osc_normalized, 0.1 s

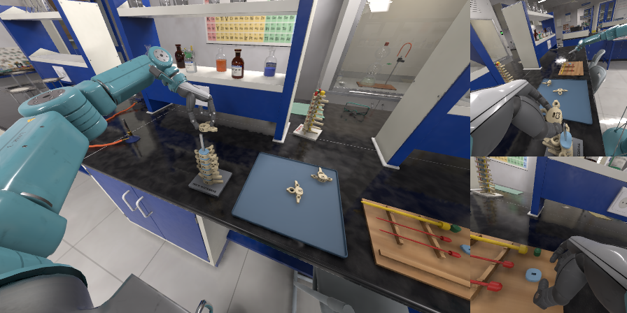R 564 -559 46, 11 42 -90, 97 -24 0, 25, tips 16 19 107, 16 74 108, 6 43 74. L 517 312 276, -39 -31 -87, -61 79 0, 18, tips 15 -23 125, 14 -68 126, 6 -45 64. Base. Head 23 40. Camera 129 34 526, 71 30 -64, 40 -92 0

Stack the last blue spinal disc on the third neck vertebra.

[0.000, 0.000, 0.000, 0.000, 0.000, 0.000, 0.48, 0.000, 0.000, 0.000, 0.000, 0.000, 0.000, 0.000, 0.000, 0.000, -0.038, 0.011, 0.000, 0.003, -0.014, -0.001, 0.94, 0.000, 0.000, 0.000, 0.000, 0.000, 0.000, 0.000, 0.000, 0.000, 0.000, 0.000, 0.000, 0.000, 0.000]
